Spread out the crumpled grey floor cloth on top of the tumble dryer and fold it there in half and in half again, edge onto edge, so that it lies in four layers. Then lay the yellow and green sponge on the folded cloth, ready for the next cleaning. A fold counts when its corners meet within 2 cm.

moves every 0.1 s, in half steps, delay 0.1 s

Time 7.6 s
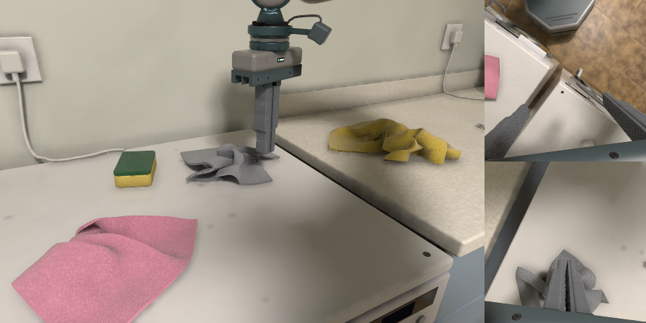C525 R513564388500600499432499426003e596481371 L425529261500600500470500405128e425473176

hold
hold
R501498499
hold
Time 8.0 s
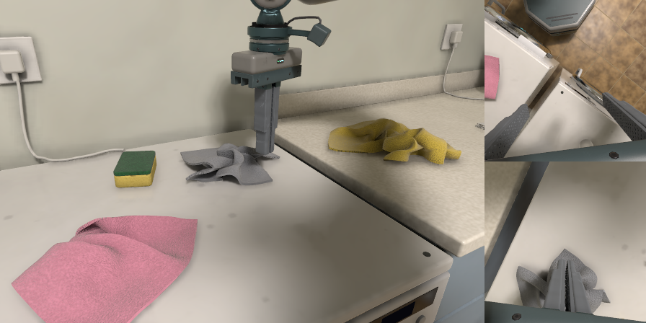C525 R513564389500600500432500426003e596481372 L425529260500600500470500405128e425473176

R503496497
R504494496
hold
R501496496
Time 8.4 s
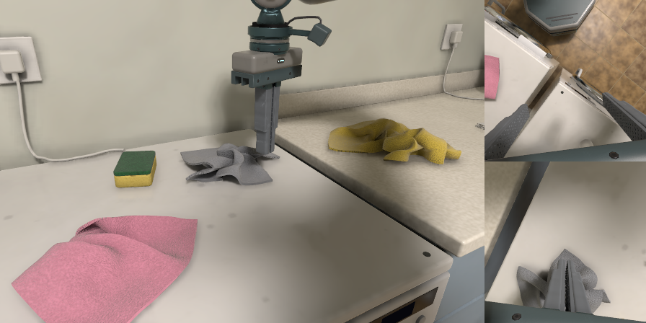C525 R514563388500600500432500426003e596481371 L425529260500600500470500405128e425473176

hold
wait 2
R501516499
R501536499
R503552497
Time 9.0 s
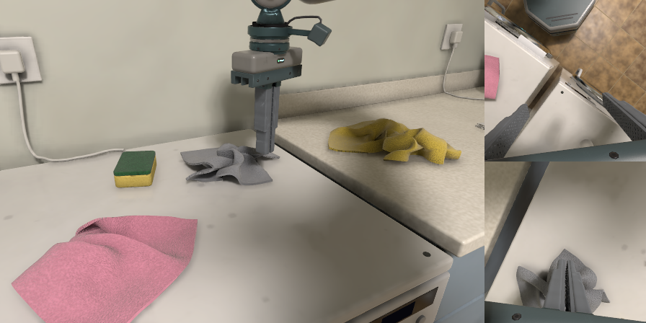C525 R513564388500600500432500426003e596481371 L425529260500600500470500405128e425473176

R500556497
R500556497
R500552497
R503536497
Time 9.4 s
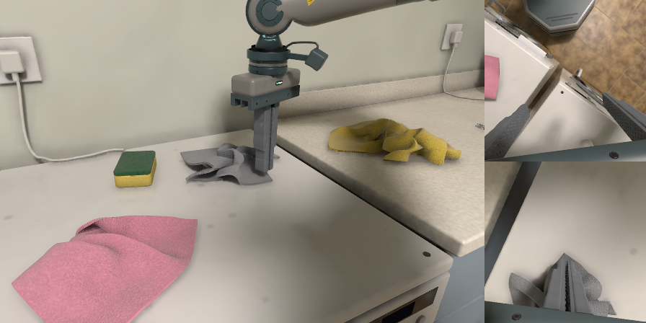C525 R513572388500600500432500426003e594484372 L425529261500600500470500405128e425473176

hold
hold
hold
hold
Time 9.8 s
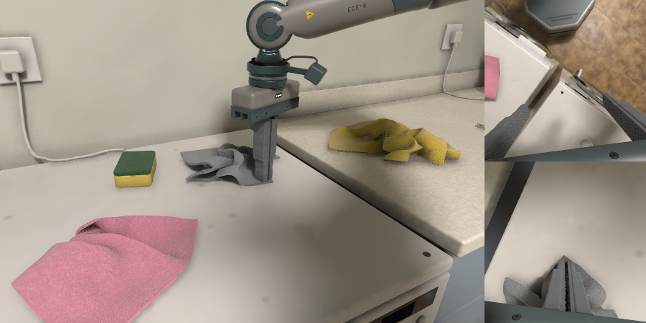C525 R513577388500600500432500426003e594485372 L425529260500600500470500405128e425473176

R532504483500486500500
R562504468500472500500
R589502451499462499500
R595502441499458499500
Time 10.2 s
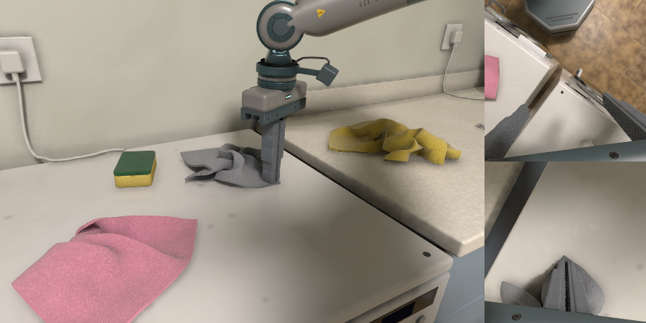C525 R518577386499600501439500421003e596480371 L425529261500600500470500405128e425473176

R588500434499460499500
R577500432499462499500
R568502427499464499500
R564502423499464499500
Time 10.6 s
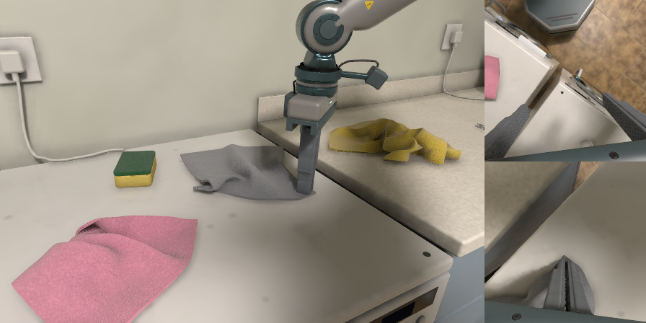C525 R532577376499600501459500409003e603464366 L425529260500600500470500405128e425473176

R563500417499464499500
R562500416499466499500e522464477
R558502420499482499500
R551502427499502499500
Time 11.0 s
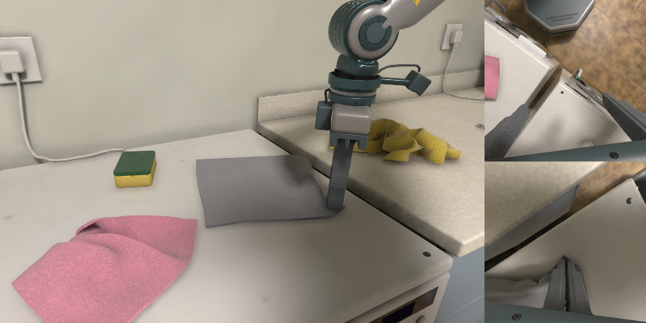C525 R541577364499600501476501403003e607455361 L425529260500600500470500405128e425473176

R541502435499528499500
R533502446499546499500
R521502462499540499500
R511494480499524499500
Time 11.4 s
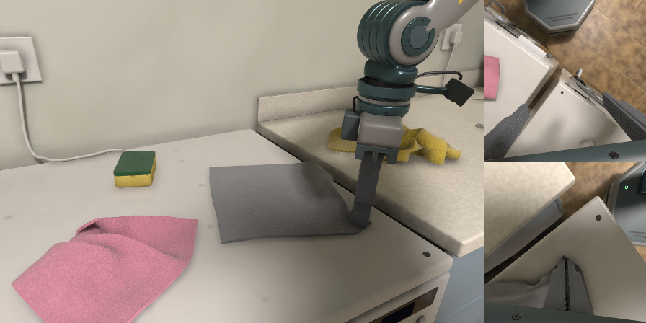C525 R548577353499600501463501407003e610451358 L425529260500600500470500405128e425473176

R503456491
R493410496499508499540
R473374500500524500540
R452360499500546500540
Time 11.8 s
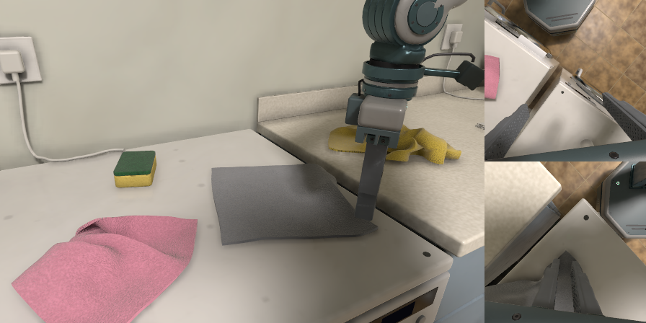C525 R548572352500600500456500410020e612447355 L425529261500600500470500405128e425473176

R433358498499562501540
R422360501499570501540
R418360503499574501540e466458490
R419366502499570501528e454452490
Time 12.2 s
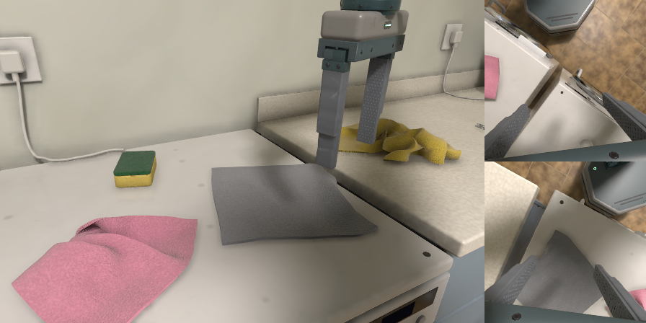C525 R537545352500600501427500431113e613438349 L425529260500600500470500405128e425473176

R442404498499550501500
R469448495
R491482497499510501500
hold
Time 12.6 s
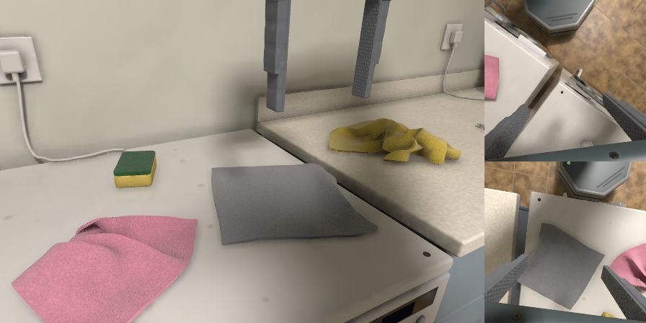C525 R528530353500600500412500453128e607431347 L425529260500600500470500405128e425473176

hold
hold
L501498496
Re492496506 L501492496e500494503
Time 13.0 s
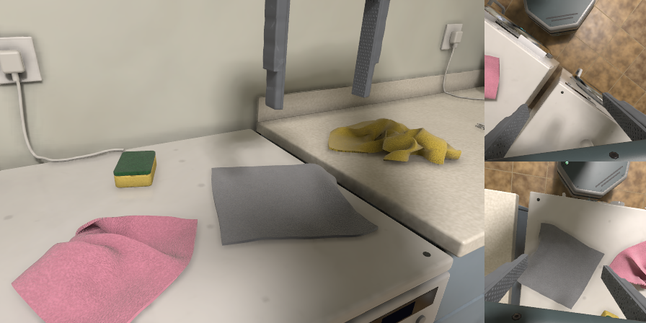C525 R528530353500600500411500454128e607431347 L425529261500600500470500405128e425473176

Re488490510 L503482497e499486504
R503500497e486484515 L501472499e500476503
Re485480519 L501464499e500468503
Re484478520 L501458499e500460503
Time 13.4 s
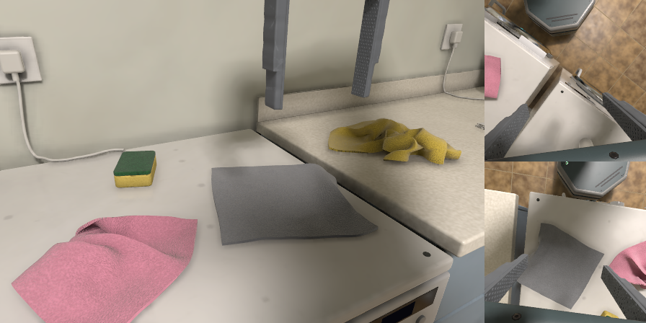C525 R528530353500600500411500454128e607430348 L425526260500600500470500405128e425471176

Re482474522 L503452497e500456503
Re481474523 L503450497e500452503
Re480474525 L503448497e500452503
Re481476523 L501450496e500454503
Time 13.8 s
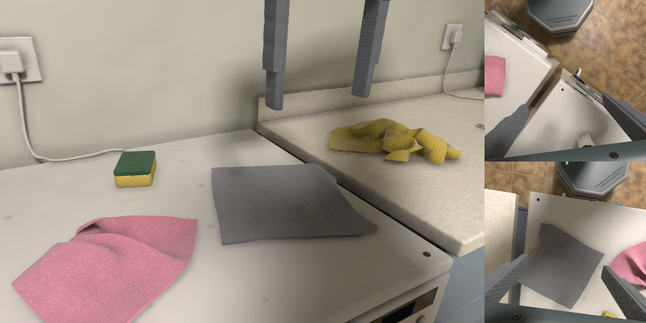C525 R528530353500600500411500454128e604425351 L425519260500600500470500405128e425463176

Re482478522 L501456496e500458503
R500496497e484482518 L500462497e500464503
Re486488515 L501470499e502472504
L501478499
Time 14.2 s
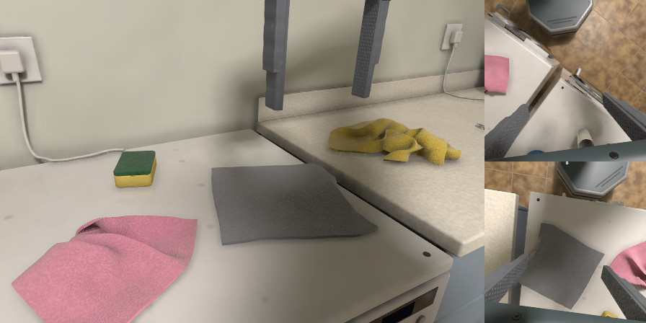C525 R528530353500600500411500454128e602421355 L425511260500600500470500405128e425456176

R503496497 L503486497
hold
hold
hold
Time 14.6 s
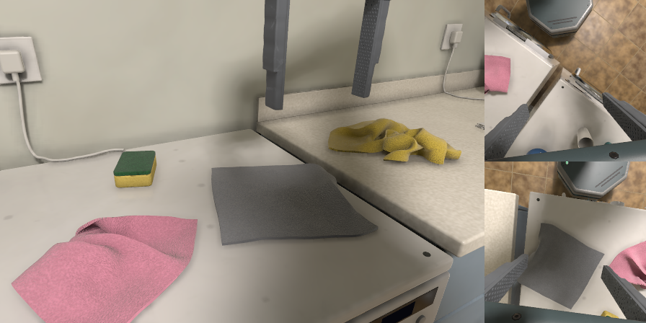C525 R528530353500600500411500454128e602419355 L425509261500600500470500405128e425453176

hold
R525540496500496500463
R551582495500492500460
R569616493500488500460
R575622493501486499460e494540527
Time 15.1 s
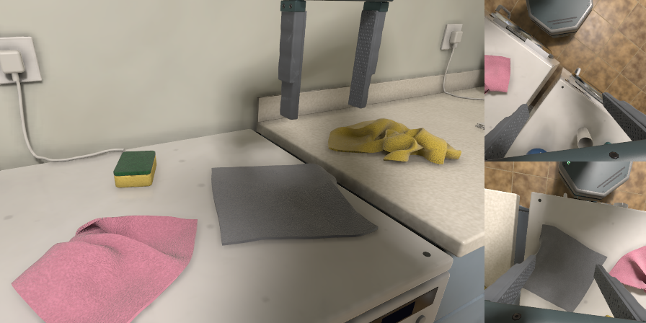C525 R531536353500600500412500452088e602421356 L425509260500600500470500405128e425453176

R573622492501486499460
R572620490501486499460
R559614492500488500469
R544602494
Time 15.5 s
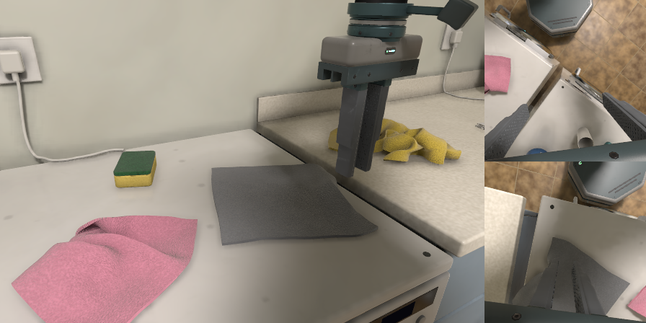C525 R543557352500600500416500445009e602429361 L425509261500600500470500405128e425453176

R528592496
R514578497501498499500
R506552497
R501524496501502499500
